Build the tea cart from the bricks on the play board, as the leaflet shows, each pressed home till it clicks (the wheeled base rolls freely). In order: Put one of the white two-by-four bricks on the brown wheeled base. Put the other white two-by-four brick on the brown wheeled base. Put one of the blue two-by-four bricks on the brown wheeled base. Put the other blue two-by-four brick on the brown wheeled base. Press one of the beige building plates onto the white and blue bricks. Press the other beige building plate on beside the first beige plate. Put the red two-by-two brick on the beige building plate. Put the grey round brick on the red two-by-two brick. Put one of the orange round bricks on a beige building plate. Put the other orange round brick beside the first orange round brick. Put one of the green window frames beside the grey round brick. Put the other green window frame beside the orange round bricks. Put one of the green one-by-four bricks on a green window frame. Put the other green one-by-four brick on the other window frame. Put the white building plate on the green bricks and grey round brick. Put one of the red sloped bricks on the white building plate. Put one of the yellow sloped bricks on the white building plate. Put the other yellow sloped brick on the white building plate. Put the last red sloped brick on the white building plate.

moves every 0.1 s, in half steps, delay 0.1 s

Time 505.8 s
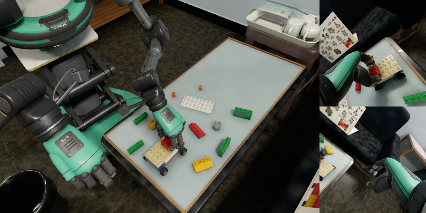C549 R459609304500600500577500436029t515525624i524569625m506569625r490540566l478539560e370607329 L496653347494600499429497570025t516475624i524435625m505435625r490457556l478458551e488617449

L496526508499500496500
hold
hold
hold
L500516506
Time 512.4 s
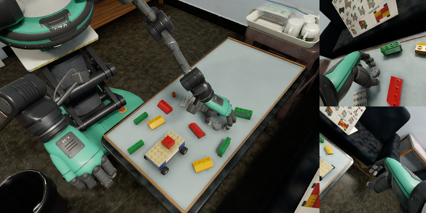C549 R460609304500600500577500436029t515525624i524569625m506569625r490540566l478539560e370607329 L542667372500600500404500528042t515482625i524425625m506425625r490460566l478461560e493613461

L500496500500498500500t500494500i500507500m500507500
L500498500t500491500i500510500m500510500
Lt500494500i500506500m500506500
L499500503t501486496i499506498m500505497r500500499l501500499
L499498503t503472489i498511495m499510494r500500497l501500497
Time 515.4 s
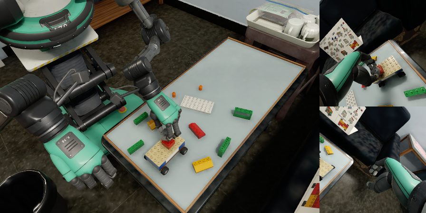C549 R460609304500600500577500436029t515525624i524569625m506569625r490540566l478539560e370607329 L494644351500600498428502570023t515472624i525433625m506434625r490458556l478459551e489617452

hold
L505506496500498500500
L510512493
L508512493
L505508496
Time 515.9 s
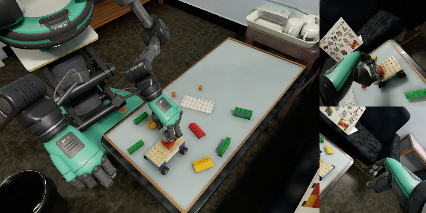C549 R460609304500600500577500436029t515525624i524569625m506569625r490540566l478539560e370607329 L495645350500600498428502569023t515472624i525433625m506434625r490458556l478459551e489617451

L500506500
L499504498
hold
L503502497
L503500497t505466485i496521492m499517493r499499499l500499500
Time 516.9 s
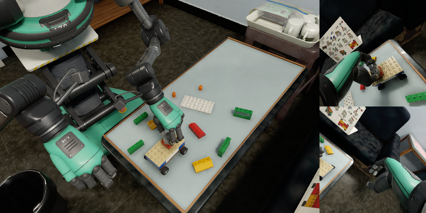C549 R460609304500600500577500436029t515525624i524569625m506569625r490540566l478539560e370607330 L496647349500600498428502569023t515472624i525434625m506435625r489457556l478458551e488617451

hold
L498508501
L498516501e503498501
L500520500
L501522502503500501500
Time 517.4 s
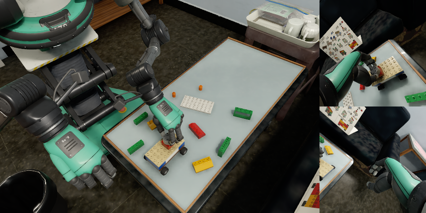C549 R459609304500600500577500436029t515525624i524569625m506569625r490540566l478539560e370607330 L496648348500600497428502569023t515472624i525434625m506435625r489457556l478458551e489617451

Lt506464485m500515494
L501518502
hold
Lt504464485i496518494m499516493
hold
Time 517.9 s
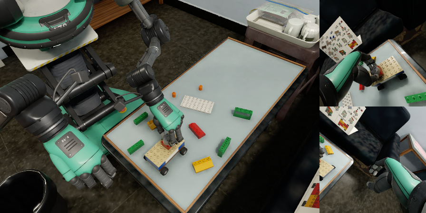C549 R459609304500600500577500436029t515525624i524569625m506569625r490540566l478539560e370607330 L496648348500600497428502569023t516472624i525434625m507435624r489457556l478458551e489617451

L501512504
L501506504t503472490i497514496m499513495
L501504502t501490498i499505499m500505499
L500504500t500501500i501500500m501500500
Lt500501500i500499500m500499500
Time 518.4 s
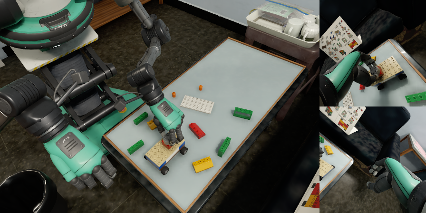C549 R460610304500600500577500436029t515525624i524569625m506569625r490540566l478539560e370607329 L496648349500600498428501569024t515473624i525434625m506435625r489457556l478458551e489617451

Lt500501500i500498500m500498500
Lt500501500i500498500m500497500
Lt500506500i500494500m500494500r500501501l500501501
Lt500511500i499490500m500490500r500501502l500500503
Lt500508500i499492500m500492500r500502506l500501504
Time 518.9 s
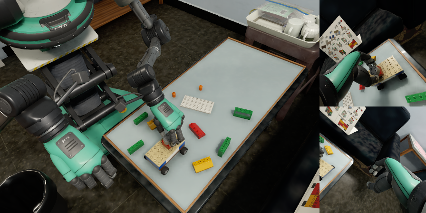C549 R460609304500600500577500436029t515525624i524569625m506569625r490540566l478539560e370607329 L496649349500600498428501569031t515477624i525430625m507431625r489457556l478458551e489617451

Lt500504500i499496500r500501504l501502506
Lr501503504
Lr501502503l501500502
Lt500499500r500501503l501500502
L500498500r500500502
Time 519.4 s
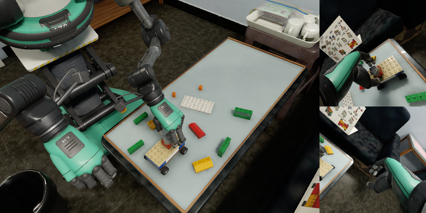C549 R460609304500600500577500436029t515525624i524569625m506569625r490540566l478539560e370607329 L496649349500600498428501569047t515484624i524423625m507423625r490461562l478460558e489617451

hold
L500498500r500499501
L498496501r500499501
L498494501
R501500504 L500488500r500499501
R508506518500496500500 L501474502
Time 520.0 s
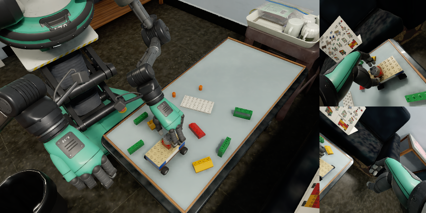C549 R460609304500600500577500436029t515525624i524569625m506569625r490540566l478539560e370607329 L496648349500600498428501569046t515484624i524423625m507423625r490460565l479460559e489617450

R517514539500490500500 L506458505500498500500t500497500i499503500m500502500
R523522560500486500500 L525448519500496500500t500496500i499502500m500501500
R527528578500482500500 L548448537500494500500t501486498i499506499m499506499r500500498l500500498
R533534590500478500500 L568462556502492499500t500497500i500504500m500504500r499500500l500501500
R537540597500474500500 L584476566502490499500t500497500i500504500m500504500r500500501e533472559
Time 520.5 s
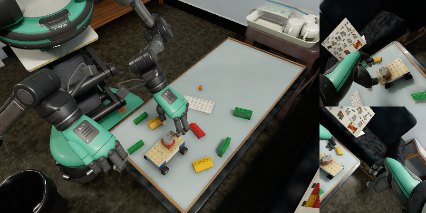C549 R464614316500600500583500444029t515525624i524569625m506569625r490540566l478539560e372610333 L501637353500600498426501567038t515479624i523425625m506425625r490460566l479460559e492615452

R539544603502474499500 L592482565502488499500i501503501m500503501r500500501e534468561
R541546609502474499500 L596482564500488500500t500495499i500502500m500502500
R540542607500474500500 L595482567501488502500t501481495i499508498m500508497r500500497l500499498
R541538602500474500500 L593484569502488499500t500499500i500502500m500502500r499500500l500499500
R542538598502474499500e531510524 L595486567502488499500t501492498i499507499m500506499r500500499l500499499
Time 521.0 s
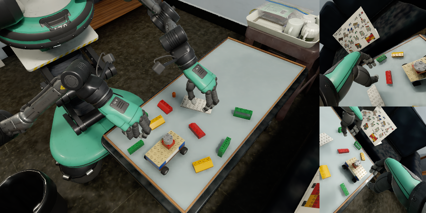C549 R475626344499600500594500465029t515525624i524569625m506569625r490540566l478539560e377615341 L526631370499600498419500559023t515470623i523432625m506431624r490460565l479461559e499607468

R543540596502476499500e533508523 L594490565502488499500t499511503i501497501m500497502r500500502l500500502
R542540600500476500500 L586488559502490499500
R540538605499474498500 L575486552502492499500r500500501
R540536605501474497500 L559488542500492500500
R541538602502474499500 L543494530500494500500t500501500
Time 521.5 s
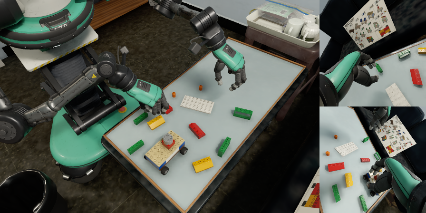C549 R486637371499600499599501489029t515525624i524569625m506569625r490540566l478539560e387617349 L549628387500600500414500551028t515474624i524432625m506431625r490460566l478461560e502599479

R541538602500474500500 L522498516
R538538601499476498500 L508498506
R536538600501476497500e549486516
R535540596502474499500e563470488
R530538583502478499500e564462484
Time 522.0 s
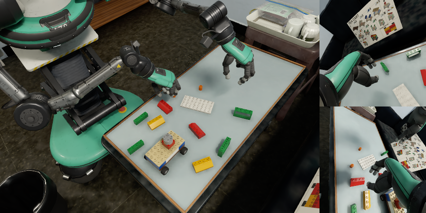C549 R497647400499600499599501512029t515525624i524569625m506569625r490540566l478539560e399616358 L555627391499600500413500549029t515475624i524432625m506431625r490460566l478461560e503597481

R526534567502484499500e556466493
R521526546502488499500e542470495
R515522527502492499500e530478495
R507510510e515488495
Re503496497
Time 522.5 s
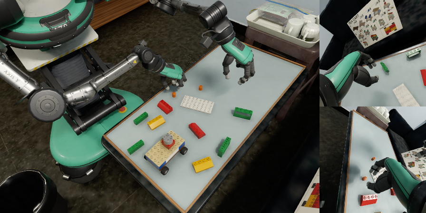C549 R503656416499600499596501527029t515525624i524569625m506569625r490540566l478539560e413608356 L555627391500600500413500549029t515475624i524432625m506431625r490460566l478461560e503597481

R500498500
L498500501
R500504500
R501520502
R499538504
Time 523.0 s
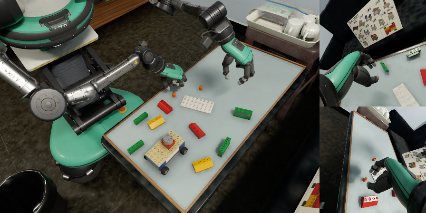C549 R503656416500600500596500527029t515525624i524569625m506569625r490540566l478539560e414607356 L555627391500600500413500549029t515475624i524432625m506431625r490460566l478461560e503597481

R499542503
R500538500
R502528499
R502516499
R500508500
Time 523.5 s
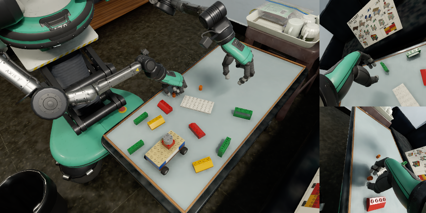C549 R504666417499600500596501527029t515525624i524569625m506569625r490540566l478539560e413609359 L555627391500600500413500549029t515475624i524432625m506431625r490460566l478461560e503597481

hold
hold
Rt500503500i500497500m500497500
Rt500505500i500495500m500495500
Rt500505500i500495500m500495500
Rt500505500i500495500m500495500
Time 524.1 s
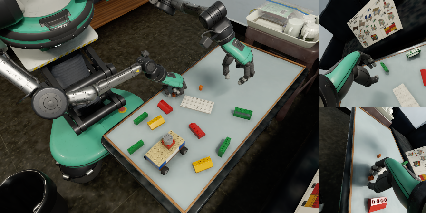C549 R504667417500600500596500527025t515527624i524567625m506566626r490540566l478539560e412609359 L555627391500600500413500549029t515475624i524432625m506431625r490460566l478461560e503597481

Rt500504500i500495500m500495500
Rt500504500i500495500m500495500
Rt500504500i500494500m500494500
Rt500504500i500494500m500494500
R500498500t500499500i500494500m500499499
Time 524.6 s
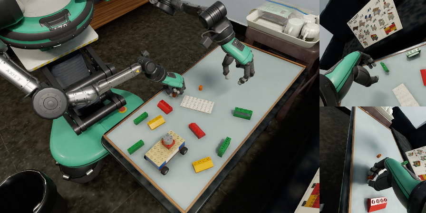C549 R504667417500600500596500527011t515533625i524559626m506559626r490540566l478539560e412609359 L555627391500600500413500549029t515475624i524432625m506431625r490460566l478461560e503597481

R498490501i499494500
R498480501t500506498i499498499m500496498r500500499
R500468500t501511497m500495498r500500497l500500497
R502460499t501508498m500496499
R502472499r500500497
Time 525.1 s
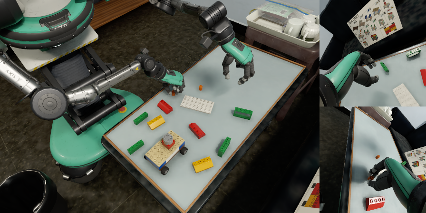C549 R503663417500600500596500527009t515533624i524555626m506557625r490540565l478539559e413609358 L555627391500600500413500549029t515475624i524432625m506431625r490460566l478461560e503597481

R500490500t500507499i499497499r500500497l501501498e504496492
Rl501501498
Rr500501498
R499496498l500500499
R498484488500502500500
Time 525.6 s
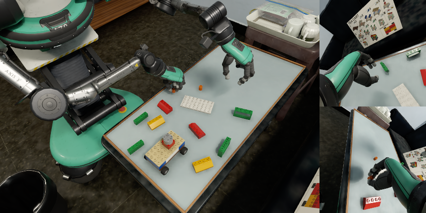C549 R504660417500600500596500527009t515533625i524556626m506557626r490540561l479540555e413608357 L555627391500600500413500549029t515475624i524432625m506431625r490460566l478461560e503597481

R498472473
R492468448500504500500e491484451
R485470421500508500500e485474427
R486466402500510500500e471476423
R485464394500510500500t500508498m500495498r499501499l500500499e463482430
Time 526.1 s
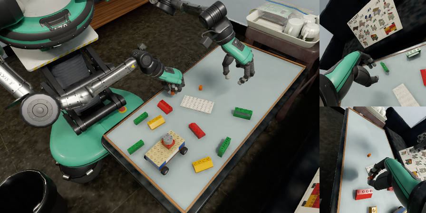C549 R502653405500600500597500524009t515533625i524556626m506557626r491541560l479540555e411605347 L555627391500600500413500549029t515475624i524432625m506431625r490460566l478461560e503597481

R482464390500510500500t500508497r499501498l500501499e457482436
R480466391500510500500t500509497m500494498l500501498e454480441
R483464394500510500500r500501498e454486454 L500498500
R488464395501512502500t500508498
R490468394501512502500
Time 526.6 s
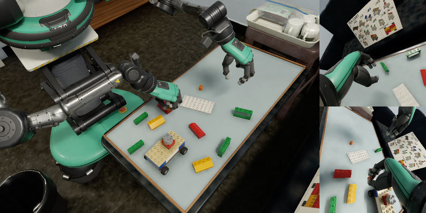C549 R498644376501600500599499514008t515534625i524556626m507557626r490542558l478541553e399600330 L555627391500600500413500549029t515475624i524432625m506431625r490460566l478461560e503597481

R490468390500510500500
R490468388500510500500
R488476390500510500500
R488510409498508501500
R490542436498506501500
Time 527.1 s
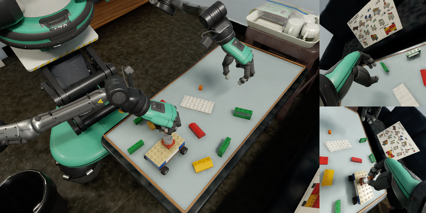C549 R495636347501600500600499504008t515533625i524556626m507557626r490542558l478541552e389594320 L555627391500600500413500549029t515475624i524432625m506431625r490460566l478461560e503597481

R494554466500504500500
R496548487
R499534496
R500518500
R500508500
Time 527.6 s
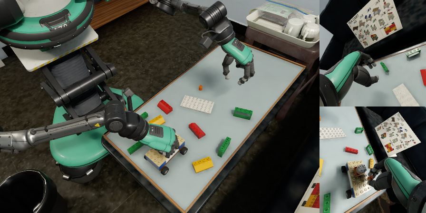C549 R493647337500600500600500501008t515533625i524556626m507557626r490542558l478541552e386597321 L555627391500600500413500549029t515475624i524432625m506431625r490460566l478461560e503597481

hold
hold
hold
R501510502t499511496m499492496r500500499l500500499
R503520501497500499500t499512496i500496498r500501499
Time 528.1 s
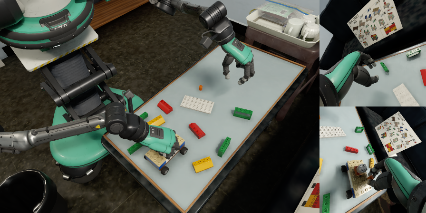C549 R493648337501600500600499501008t515533625i524556626m507557626r490542558l478541552e386597321 L555627391500600500413500549029t515475624i524432625m506431625r490460566l478461560e503597481

R502518499r500501498
R500508500l500501499
R498504501
R498504501
hold
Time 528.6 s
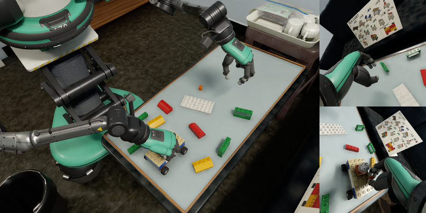C549 R494652337501600499600499501007t515534624i524555625m506557625r490543556l478542551e386598322 L555627391500600500413500549029t515475624i524432625m506431625r490460566l478461560e503597481

R497502497
R501502497
R504502499
R503502503
R499502504e503496497
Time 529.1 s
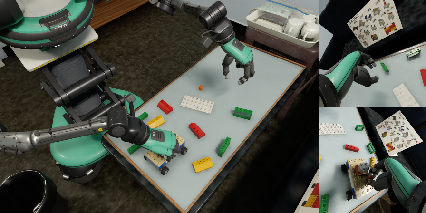C549 R494652337501600499600499501007t515534624i524555625m506556625r490543556l478542551e386598322 L555627391500600500413500549029t515475624i524432625m506431625r490460566l478461560e503597481

R497504503
R494504502
R496504499
hold
R499506498
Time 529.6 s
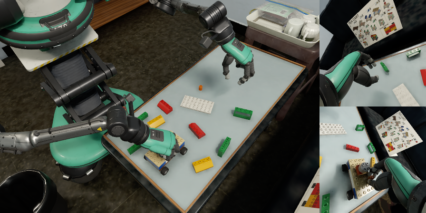C549 R493652337501600499600499501007t515534624i524555625m506557625r490543556l478542551e385598322 L555627391500600500413500549029t515475624i524432625m506431625r490460566l478461560e503597481

R500508500
R500510500
R499512498t500511497i499498500m500492496
R499512498
R499514498
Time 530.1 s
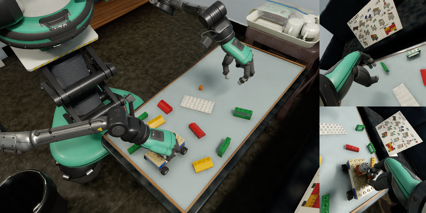C549 R494652338502600499600498501007t515534624i524555625m506556625r490543556l478542551e386598322 L555627391500600500413500549029t515475624i524432625m506431625r490460566l478461560e503597481

hold
hold
hold
R497512499
hold
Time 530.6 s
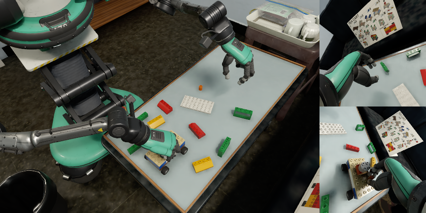C549 R494653338502600499600498501008t515533624i524555625m506556625r490543556l478542551e386598322 L555627391500600500413500549029t515475624i524432625m506431625r490460566l478461560e503597481

R497514499
hold
hold
R497510499
R496508499t500509498m499494498
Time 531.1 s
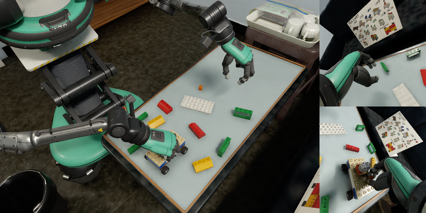C549 R494653338502600499600498501008t515533624i524555625m506556624r490543556l478542551e386598322 L555627391500600500413500549029t515475624i524432625m506431625r490460566l478461560e503597481

R496508499501500502500t500503499i500499499m500498499
Rt500499500i500501500m500501500
Rt500499500
Rt500498500i500502500m500502500
Rt500498500i500503500m500503500
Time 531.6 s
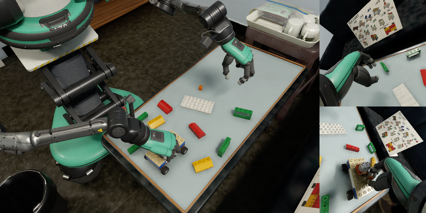C549 R494653338502600499600498501010t515532625i524556625m506558625r490543556l478542551e386598322 L555627391500600500413500549029t515475624i524432625m506431625r490460566l478461560e503597481

Rt500494500i501509500m500507500r500499501l500499501
Rt500490500i500516501m500510501r500499502l501498504
Rt500489500i501517501r500498506
Rt500490500i499514501m500504500r500499504l501498506
Rt500491500i500506500m500501500r500499507
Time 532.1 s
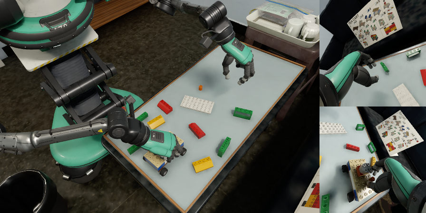C549 R494654337501600499600499501029t514526624i524570625m506568625r490541560l478540554e386598322 L555627391500600500413500549029t515475624i524432625m506431625r490460566l478461560e503597481

Ri500498500r500499505l500499504
Rt502494501i500495500r500499503
Ri500495500r500500502
Rt503496501l501500501
Rt504497501
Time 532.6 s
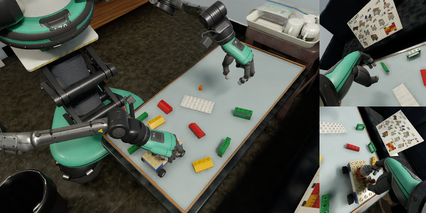C549 R494654337501600499600499501033t513521624i524569625m506568625r490540566l478539559e386598322 L555627391500600500413500549029t515475624i524432625m506431625r490460566l478461560e503597481

Rt504498501
Rt504498501
R498502501t504498501
hold
Rt503498501
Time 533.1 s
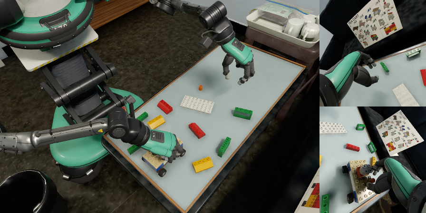C549 R494653337501600499600499501030t515523624i524568625m506568625r490540566l479539560e386598322 L555627391500600500413500549029t515475624i524432625m506431625r490460566l478461560e503597481

hold
hold
hold
Rt502497501
R498494501
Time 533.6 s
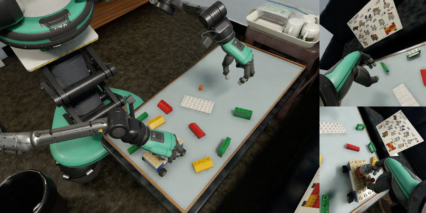C549 R494653337501600499600499501030t516524624i524568625m506568625r490540566l479539560e386598322 L555627391500600500413500549029t515475624i524432625m506431625r490460566l478461560e503597481

R498478501
R500458500t500506500i500496500m500495500
R502440499500500500500t498508499
R502446499501500502500t498508499i500496500m500495500
R501464497t499506499i500496500m500495500
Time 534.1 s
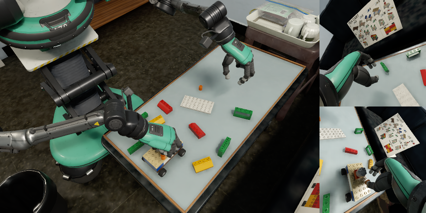C549 R493644337501600499600499501022t516528625i524565625m506564625r490540566l479539560e385596321 L555627391500600500413500549029t515475624i524432625m506431625r490460566l478461560e503597481

R500482500i500496500m500495500
Rt500503500i500496500m500495500
Rt500503500i500496500m500495500
Rt500503500i500496500m500495500
Rt500504500i500496500m500495500
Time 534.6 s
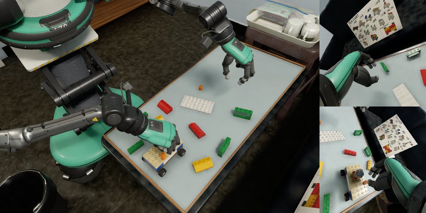C549 R494640337500600500600500501010t515533624i524559625m506557626r490540566l479539560e386594319 L555627391500600500413500549029t515475624i524432625m506431625r490460566l478461560e503597481

R500500500t500504500i500495500m500494500
Rt499504500i500495500
Rt499504500i500495500
Rt500504500i500496500
R497506499t500504500
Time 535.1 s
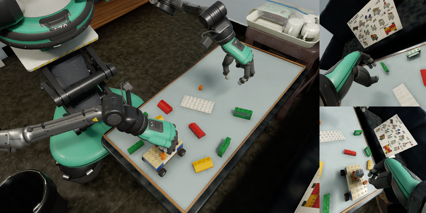C549 R494641337500600500600500501000t515539624i524552626m506550626r490540566l479539560e386594319 L555627391500600500413500549029t515475624i524432625m506431625r490460566l478461560e503597481

R491522492t501505498i499497499m500498498
R488536487501502502500t502517493i497491496m499492495r500500497l500501498
R491534492t504529485i496485493m498486491l500500497
R497526499t505534481i495483492m498483490r500500497l501500497
R498520501i497482491r500500497l501500497
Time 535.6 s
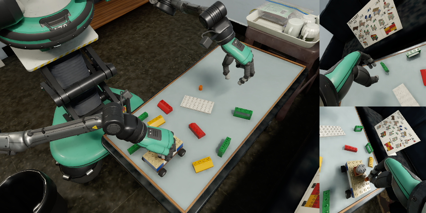C549 R492647335499600500600501500000t514543623i519551625m506549624r490540564l479539558e384596320 L555627391500600500413500549029t515475624i524432625m506431625r490460566l478461560e503597481

R498514501m498485491r500500497
R498514501r500500497l500500498
R498516501m498484490r500500497l500500498
Rl500500498
Rr500501497l500501498
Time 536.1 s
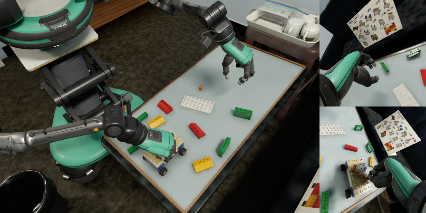C549 R492649335500600500600500500000t515545622i524549625m506547624r490540560l479539554e384597321 L555627391500600500413500549029t515475624i524432625m506431625r490460566l478461560e503597481

Rl500501498
hold
R496512501501500502500t504529484i495484492m498485491 L499502503
R496510501t503518491i497491496m499493495r500500502l500500502 L490512514
R496506499t501501499i500504500m500505499r500499506l500499505 L480524529
R494500500t500490502i501510501m501512501l500499504e498494494 L472536543
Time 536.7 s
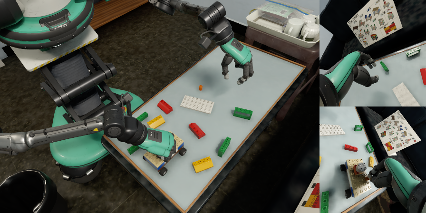C549 R492649335500600500600500500000t515545623i524549625m506547624r491541558l479540552e384597321 L554628393500600500413500549029t515475624i524432625m506431625r490460566l478461560e502597483

R494490500t500490502i501511501m501510501e495490491 L463544556
R491470492500504500500i500507501r500500502l500500502 L457550568
R482452483500510500500i499502500r500500502 L453554576
R466440467500522500500 L451558576
R449434453500532500500r499500502l500500502 L453558571
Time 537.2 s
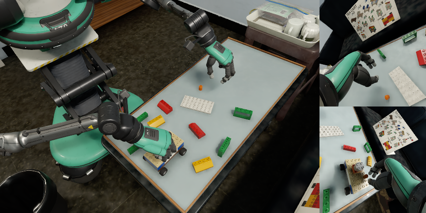C549 R490643334500600500600500497009t515536624i524560626m506559625r491540564l478539557e382595319 L544641408500600499413500549029t515475624i524432625m506431625r490460566l478461560e485597498

R434428439500540500500 L463552562
R426424433501544502500 L471542549502502499500
R428422433501544502500l501500501e443462480 L480534529e469488516
R433424433501544502500e450460482 L488524516500500500500e486494509
R438430436501540502500e458464486 L494514508
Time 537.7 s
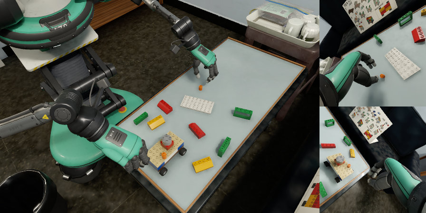C549 R473624318501600500592500462009t515535624i523559626m506559625r490540566l478539559e366588313 L535653423500600500413500550029t515475624i524432625m506431625r490460566l478461560e468594507

R446440444501534502500e465470490
R456452455501528502500 L500500500
R469468470501520502500
R487484485
R496494495498502501500
